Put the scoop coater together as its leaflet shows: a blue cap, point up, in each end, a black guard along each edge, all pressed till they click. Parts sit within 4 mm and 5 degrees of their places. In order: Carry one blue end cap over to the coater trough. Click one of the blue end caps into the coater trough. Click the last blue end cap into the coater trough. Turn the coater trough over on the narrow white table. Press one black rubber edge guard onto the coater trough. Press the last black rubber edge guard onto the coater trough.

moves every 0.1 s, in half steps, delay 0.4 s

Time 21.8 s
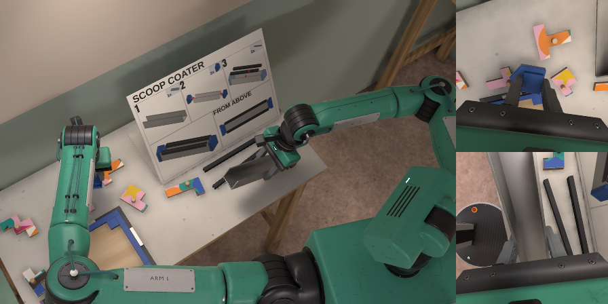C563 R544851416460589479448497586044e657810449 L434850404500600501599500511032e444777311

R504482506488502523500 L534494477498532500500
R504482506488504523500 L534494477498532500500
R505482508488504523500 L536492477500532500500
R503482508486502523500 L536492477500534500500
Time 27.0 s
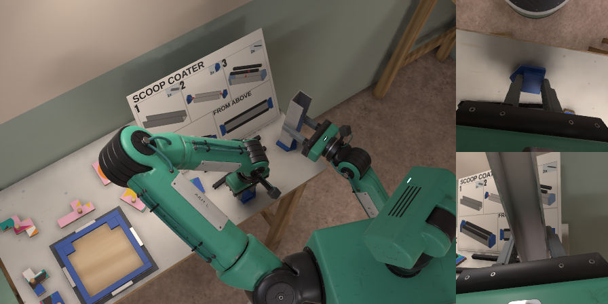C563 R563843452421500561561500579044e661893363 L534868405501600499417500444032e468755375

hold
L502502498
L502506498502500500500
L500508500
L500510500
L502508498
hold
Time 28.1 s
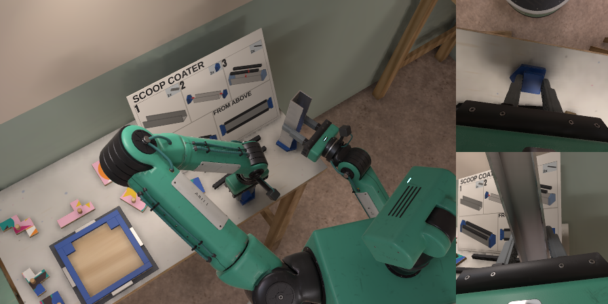C563 R563843452421500561561500579044e661893363 L534870406501600500417500444032e468757376

hold
hold
L502498498500500500518
hold
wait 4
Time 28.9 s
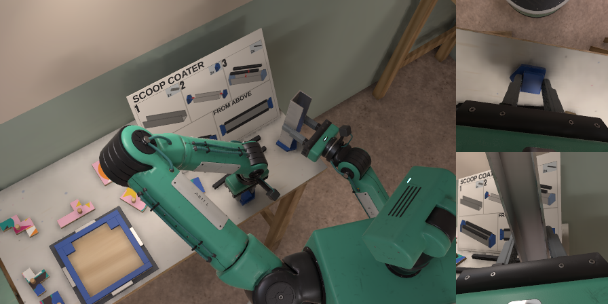C563 R563843452421500561561500579044e661893363 L534870406501600500417501444050e467757376

L502490498500500502504
L502478498500500502507
L500462498500498500500
L498450498502496498504
L494450498500490496500
L490458497498482496504
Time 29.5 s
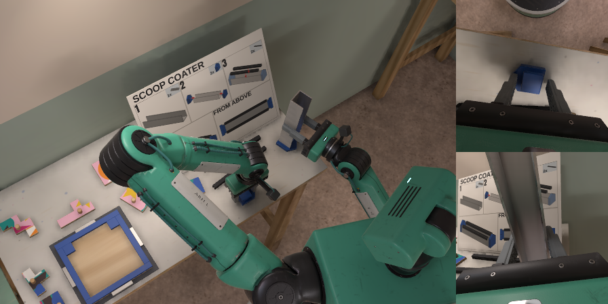C563 R563843452421500561561500579044e661893363 L533869405500600500417500444057e468755375

L486470495498478494500
L483480493499474490503
L481486491499470488500
L481486491497470488504
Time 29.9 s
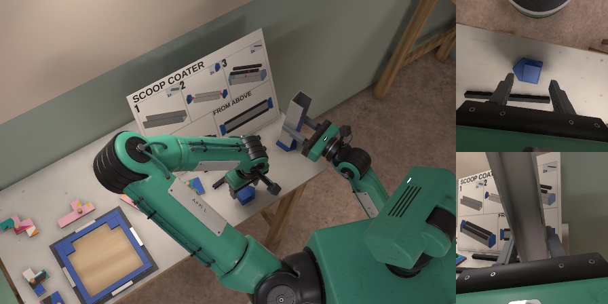C563 R563842452421500561561500579044e661893363 L532859405502600500421502439065e464751366

L481488493497470490500
L481488493497470490503
L479488494497470488500
L479488494497468488504e472530448
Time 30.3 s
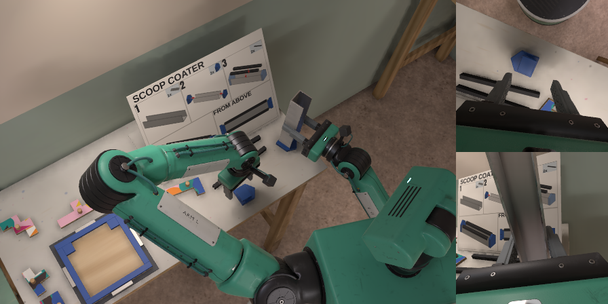C563 R563843452421500561561500579044e661893363 L528855404510599500435507424072e458753355

L479486494497470490500
L479486494497470490504
L481488493497470488500
L482488495497470488503
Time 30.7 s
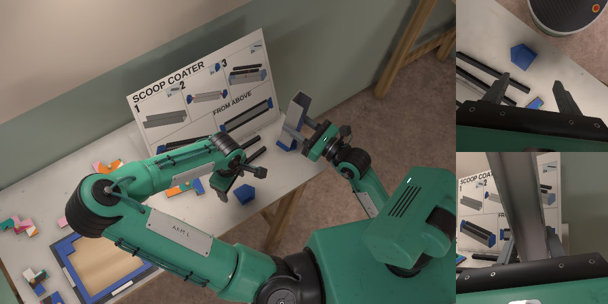C563 R563843452421500561561500579044e661893363 L523853403519598501455510411079e452758344

L482488495497470490500
L481488493497470490504
L479488494497470488500
L479488494499470488500
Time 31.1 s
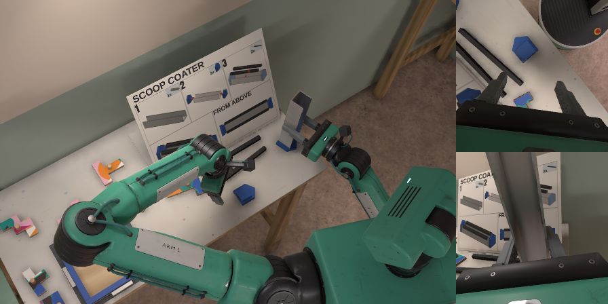C563 R563843452421500561561500579044e661893363 L518850402527596504478510403086e447764332

L480488496499470490500
L480488496497470490500
L480486496497468488500
L480486496497468488500
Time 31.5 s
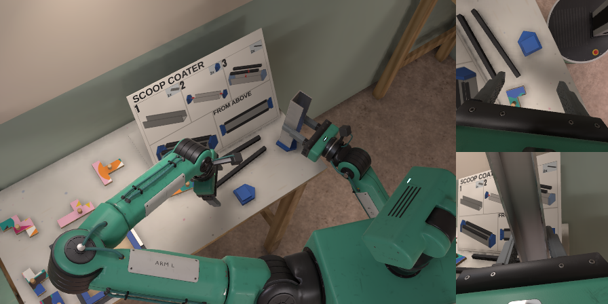C563 R563843452421500561561500579044e662893363 L513848401534594509502509400090e444772320

L479488494497470490500
L480488496497472490500
L482488495497474490500
L484490495497476492500
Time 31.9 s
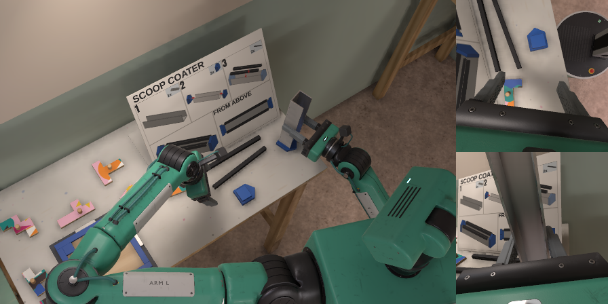C563 R563843452421500561561500579044e662893363 L508845400539591517527506404090e443783309

L488492497500484494500
L494494498500490496500
hold
L502498498
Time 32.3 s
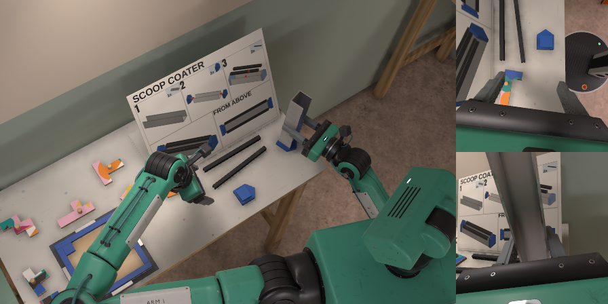C563 R563843452421500561561500579044e662893363 L503843400542588524547501412090e444795301

hold
hold
R500498500e490500497
R498500500e483500491
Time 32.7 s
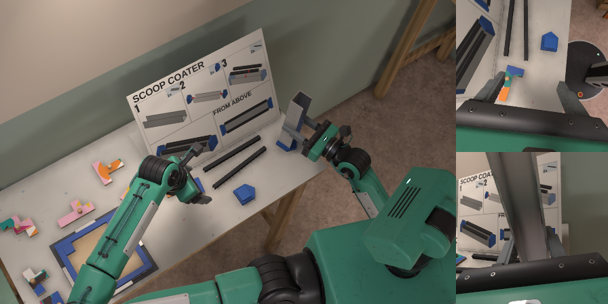C563 R563843452421500561561500579044e662893363 L502843399542587526553500415090e444799299

R496502500e481500489
R498502502e483500491
R500500500e488500495
hold
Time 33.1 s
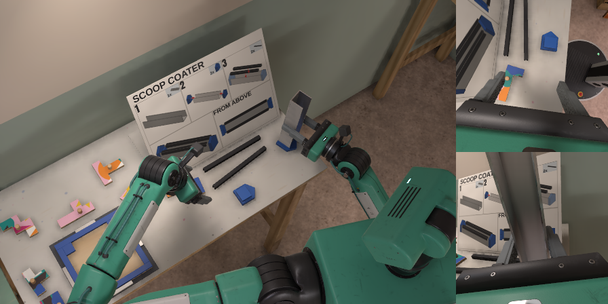C563 R562843452421500561561500579044e660893362 L502843399542587526553500415090e444799299

hold
hold
hold
R502502498e491500491
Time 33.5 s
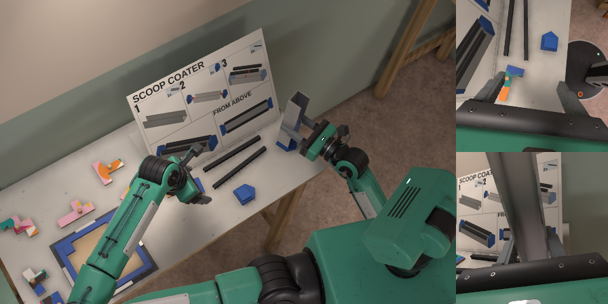C563 R562843452421500561561500579044e658894360 L502843399542587526553500415090e444799299

R502506498e489500485
R504508498e489500485
R504510500e489502485
R502492500e500500506
Re503498514
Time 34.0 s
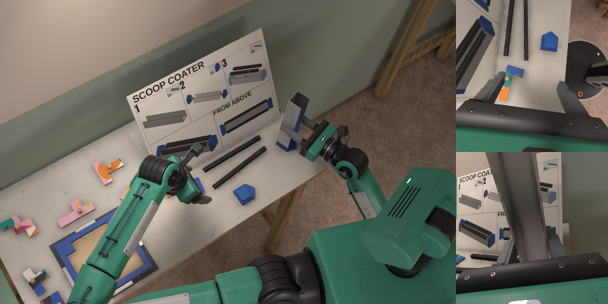C563 R562844452421500561561500579044e656894359 L502843399542587526553500415090e444799299

hold
hold
hold
hold
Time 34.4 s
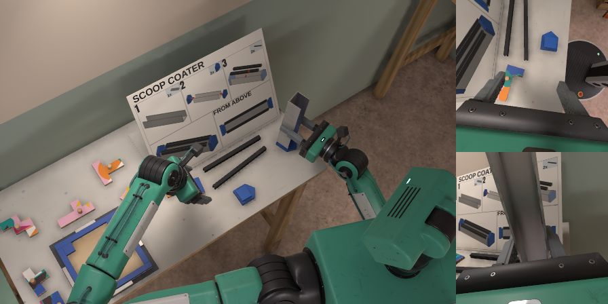C563 R562844452421500561561500579044e656894358 L502843399542587526553500415090e444798299

hold
R502500498e491500493
R502502498e487500487
R502502498e485500487
R502502498e487498487
R504504498e487498487
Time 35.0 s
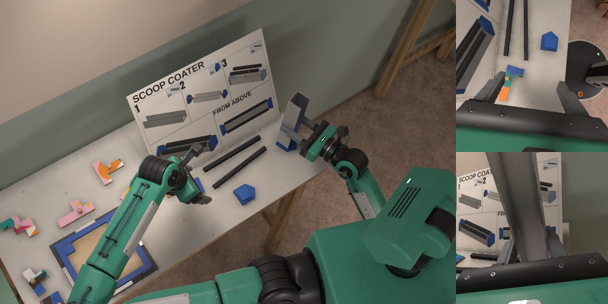C563 R562844452421500561561500579044e656894358 L502843399542587526553500415090e444799299

R504504500e485500487
R502504500e483500487
R500504500e487498489
R502506500e495498492
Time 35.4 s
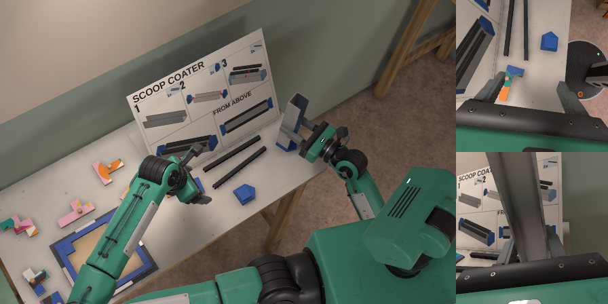C563 R562846452421500561561500579044e653893355 L502843399542587526553500415090e444798299

R502508498e502500496
hold
hold
R502498500
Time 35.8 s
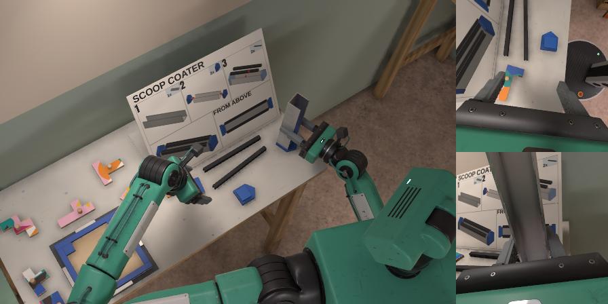C563 R562846452421500561561500579044e650893352 L502843399542587526553500415090e444798299

R502488500
R502478498
R502474498
R502482498
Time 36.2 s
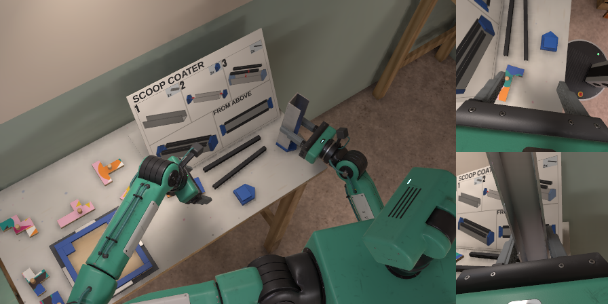C563 R562846452421500561561500579044e650893352 L502843399542587526553500415090e444798299

hold
hold
hold
R504490498
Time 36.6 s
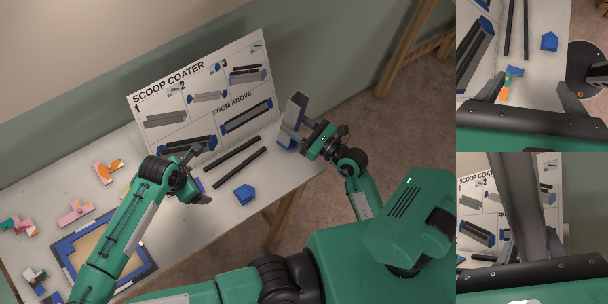C563 R562842452421500561561500579044e648893353 L502843399542587526553500415090e444798299

R504480498
R504466496496498502500
R504458494492496505500
R499464492486494505500e486496527
R495472488483494507500e497498532
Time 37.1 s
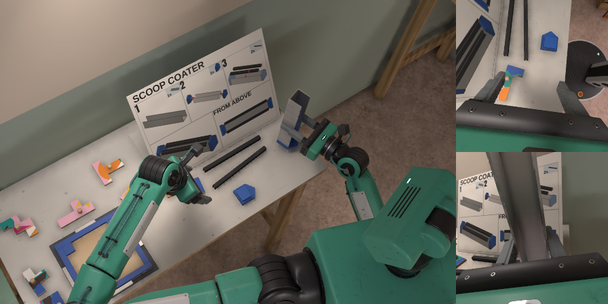C563 R562840452421500561561500579044e647893354 L502843399542587526553500415090e444798299

R493484485477492510500e492496521
R493492483473490510500e493496517
R491494483473490510500e500498520
R491496483473490510500e495498516
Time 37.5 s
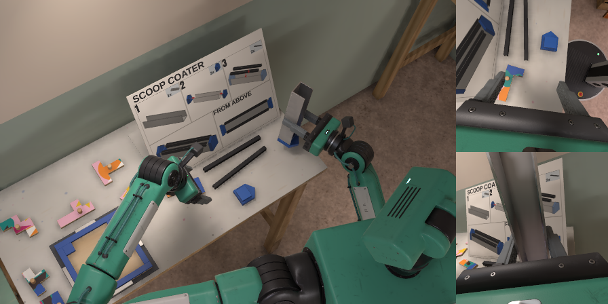C563 R561833451418503558558511581044e644892359 L502843399542587526553500415090e444798299

R491498483471490510500e497498516
R491498483471492510500e504498520
R488498481471492510500e499498514
R490498481471490510500e501498514
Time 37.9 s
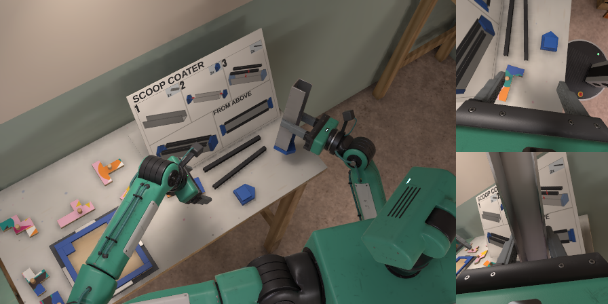C563 R559833447414508550550532580044e643891362 L502843399542587526553500415090e444799299

R490496481471490512500e508498519
R491496483471490512500e499498512
R491496483473490510500e486498503
R490496481473490510500e495498508
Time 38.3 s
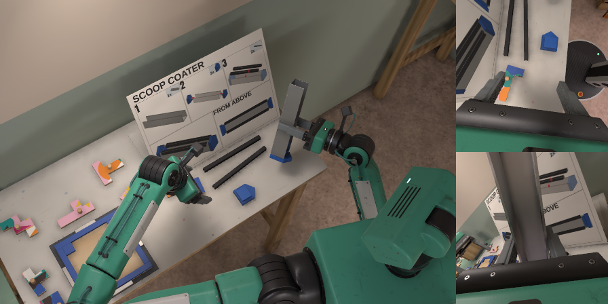C563 R556833443410512542541554573044e643891365 L502843399542587526553500415090e444798299

R490496481471490510500e507498515
R491496483471490510500e499498510
R491496483471490510500e488498499
R491496483471490512500e496500504
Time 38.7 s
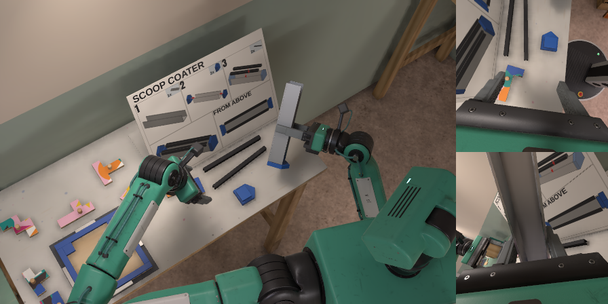C563 R553832440406513532531572562044e642891367 L502843399542587526553500415090e444799299

R490494481471492512500e509500511
R492494481471492510500e502500506
R493496483471490510500e490498497
R491496483471490510500e498500500
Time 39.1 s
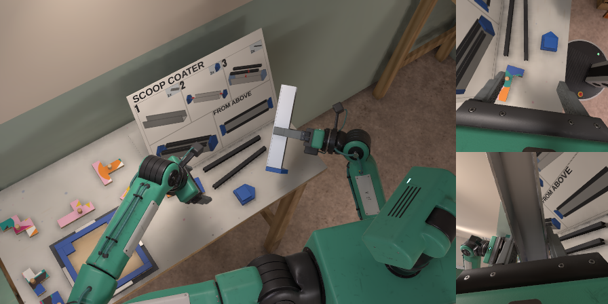C563 R551832436403511522520587545044e642890368 L502843399542587526553500415090e444799299

R491494483473490510500e509500509
R491494483473490510500e502500502
R491496483471490510500e489500493
R490496481471490508500e496500502
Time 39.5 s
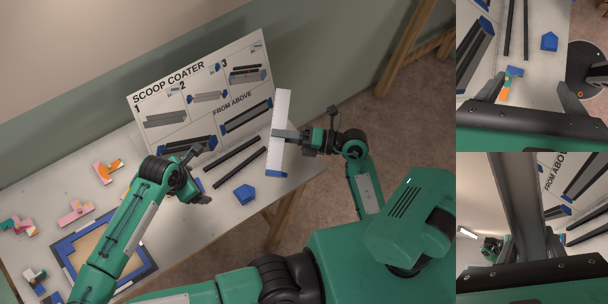C563 R548832432401507513511596525044e642890369 L502843399542587526553500415090e444799299

R492494481470492502500e509500517
R493496483470492498500e501496516
R493498483472490496500
R491496483471490494500
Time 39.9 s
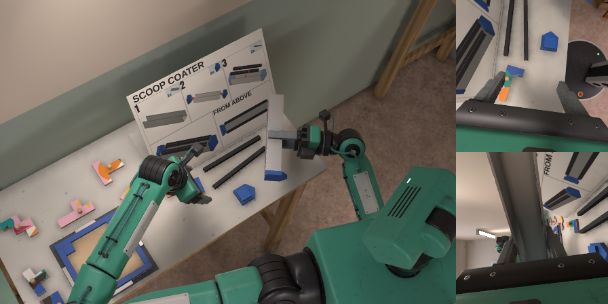C563 R545831429400502505503600503044e642890369 L502843399542587526553500415090e444799299

R491496483469490492500e494494521
R493498483469490492500e507494534
R495498482471490492500e500494526
R492496481471490492500e489494517
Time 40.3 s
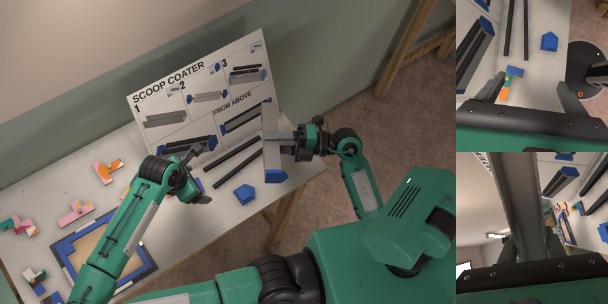C563 R543831425400506497506598481044e640889371 L502843399542587526553500415090e444798299

R490496481471490492500e496492522
R492498481471492490500e507492532
R495498482469492490500e500492524
R493496483469490492500
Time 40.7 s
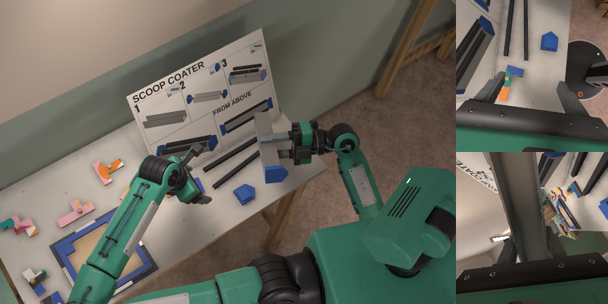C563 R541831421401510487514590459044e640888376 L502843399542587526553500415090e444799299

R492494481471490492500
R492496481471490492500e495494516
R493496483469490492500e508492527
R493496485469490492500e500492520
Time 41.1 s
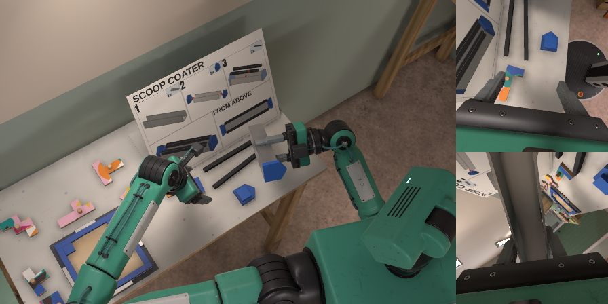C563 R539831418403513478524577441044e640887381 L502843399542587526553500415090e444799299

R493496483471490492500
R492496481471490492500
R492494481471490492500e495496510
R495494482469492492500e508494521
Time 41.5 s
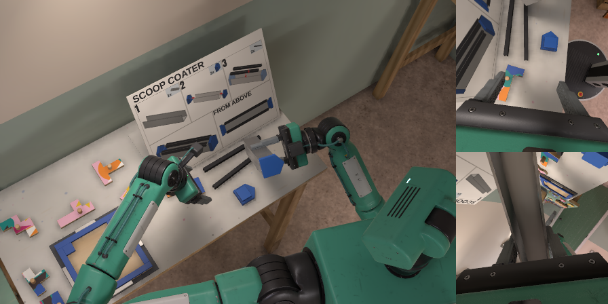C563 R536831414406513468533559427044e639885384 L502843399542587526553500415090e444798299

R495494482469492492500e501494514
R493496483471490492500e490496503
R492494481471490492500e495494508
R493496483471490492500e505494518
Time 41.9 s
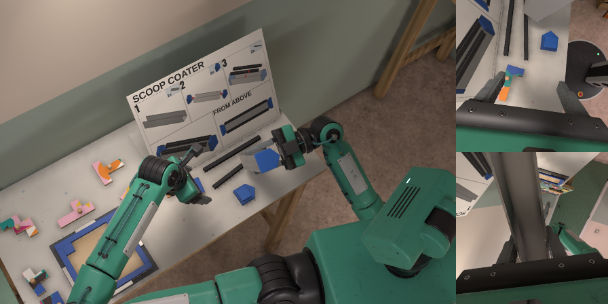C563 R534830410410510458542539418044e638884386 L502843399542587526553500415090e444799299

R495502484471492492500e503498510
R495508484473492494500
R495516486482494495500
R495524490488496497500
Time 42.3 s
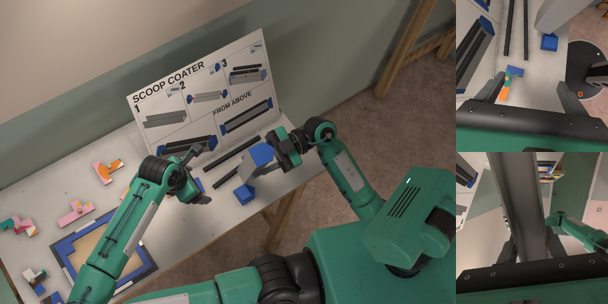C563 R532830406413505450550517415044e638883388 L502843399542587526553500415090e444798299

R500522494492498499500
R502514496
R502506498
R502500500500500500500
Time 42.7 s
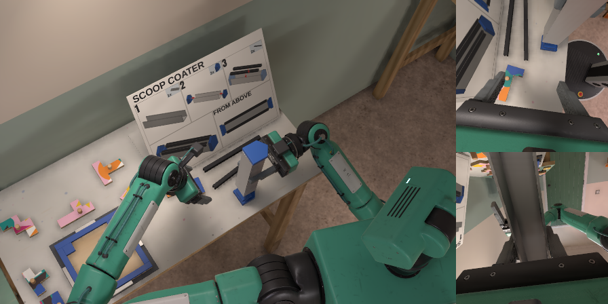C563 R530834404416501446554502416044e638884386 L502843399542587526553500415090e444799299

hold
hold
hold
R502500496500498500500
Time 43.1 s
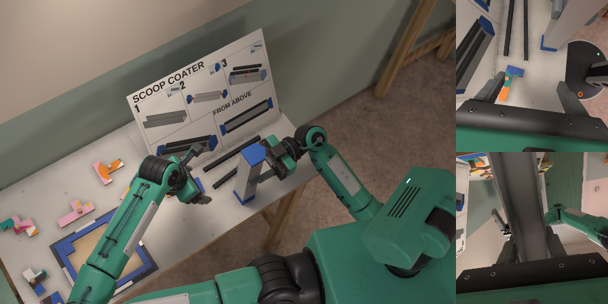C563 R530836404416500445555500416044e638885385 L502843399542587526553500415090e444799299

R502504496
R502504498
R502504498
R502504498
R502504498
R504504498
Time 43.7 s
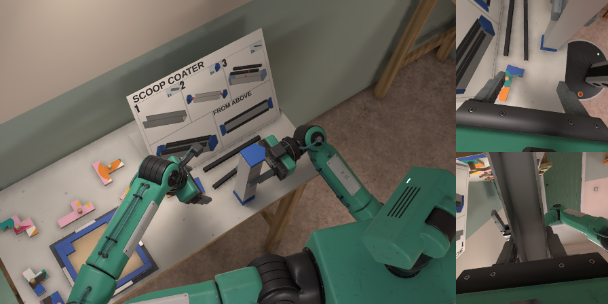C563 R530837403417500445555500417044e638885385 L502843399542587526553500415090e444799299

R504504498
R502504498
R502504498
hold
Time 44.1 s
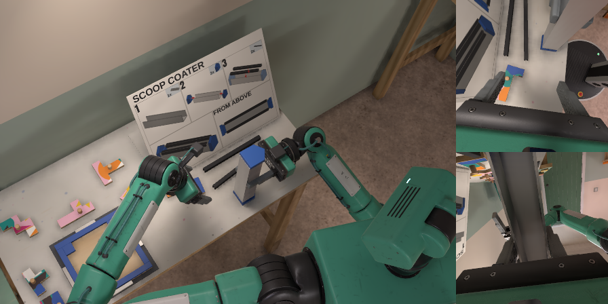C563 R530838403417500445555500417044e639885384 L502843399542587526553500415090e444799299

hold
hold
R502500500
R502502500
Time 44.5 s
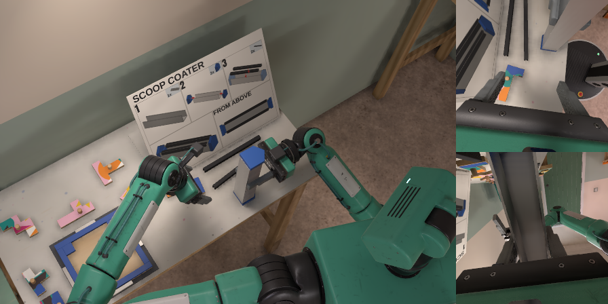C563 R530840403417500445555500417044e639885384 L502843399542587526553500415090e444799299

R502504498
R502506498
R502508500
R502512500
R502514500
R502516500
R502518500
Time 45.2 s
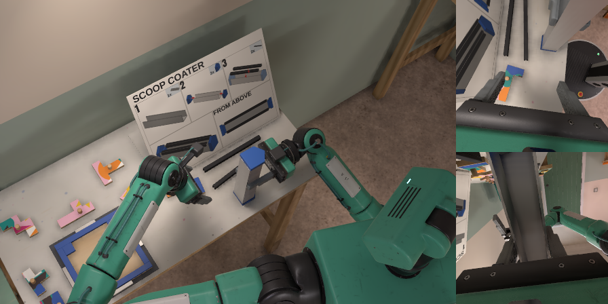C563 R530840403417500445555500417044e639885384 L502843399542587526553500415090e444799299

R502518500
R502518500
hold
hold
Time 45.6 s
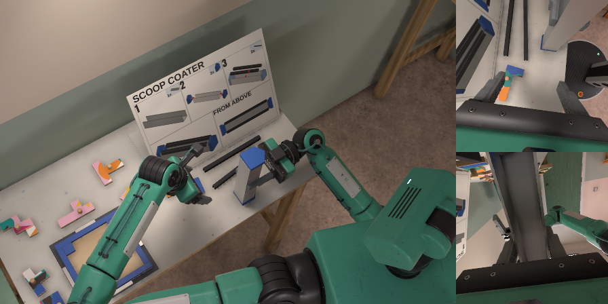C563 R530840403417499445555500417044e640886383 L502843399542587526553500415090e444798299

hold
hold
R502500502e496498500
R502488500
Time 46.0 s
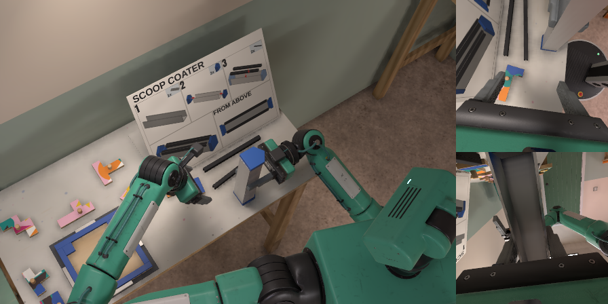C563 R530841403417499445555500417044e640886383 L502843399542587526553500415090e444798299

R504476500
R504470500
R504480498
R502490498
hold
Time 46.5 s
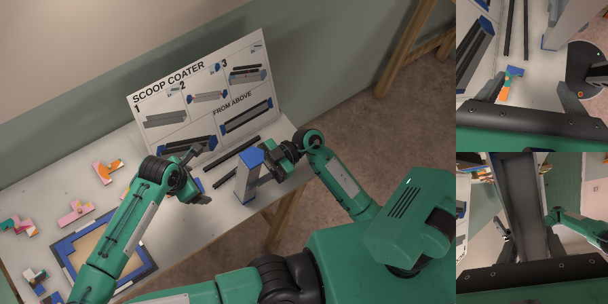C563 R530840403417500445555500417044e639885384 L502843399542587526553500415090e444798299

hold
hold
Re529492536
Re560482573
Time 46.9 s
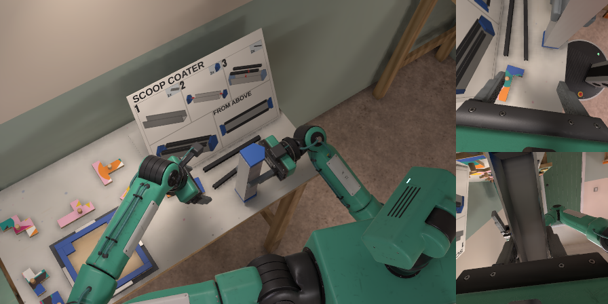C563 R530837403417500445555500417044e638885385 L502843399542587526553500415090e444799299

R504498500e569472589
Re563462589
Re559454586
Re553448582
Re546442579
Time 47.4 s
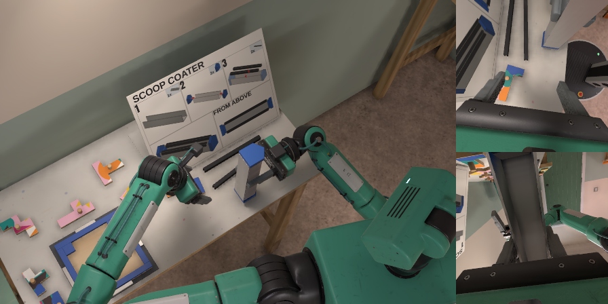C563 R530837403417500445555500417044e648881397 L502843399542587526553500415090e444798299

Re538438575
Re532436570
Re525434562
Re520434555
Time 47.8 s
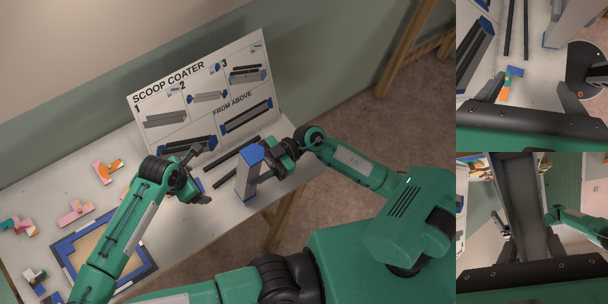C563 R530837403417500445555500417044e660870415 L502843399542587526553500415090e444799299

Re514434551
Re510436545
Re505438540
Re503442534
